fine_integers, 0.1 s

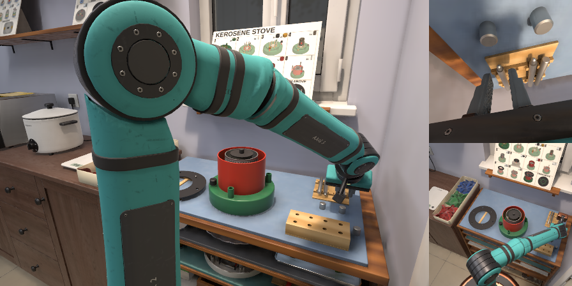R 692 -150 57, 60 13 -79, -21 98 0, 24. Camera -87 -268 449, 73 61 -31, 63 -78 -3
69223,-15000,5664,-2634,24653,900,2420

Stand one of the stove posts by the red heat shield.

70690,-14665,3607,-2631,24657,903,2420
